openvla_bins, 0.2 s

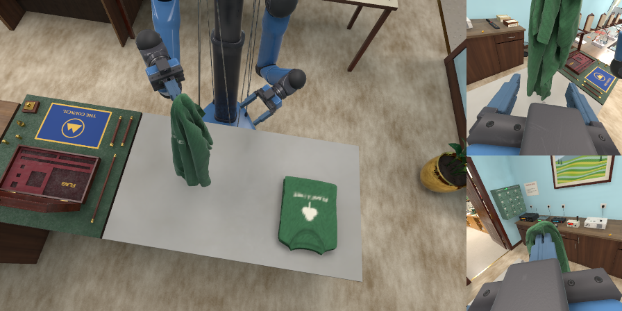R -149 -149 749, 46 84 -29, -89 41 -21, 2. L 63 -162 1055, -81 59 3, -56 -78 30, 80. Base. Camera 1396, 4 -38 -92

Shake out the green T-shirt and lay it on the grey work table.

123 143 121 127 134 143 0 116 137 126 127 125 123 218 128 128 128
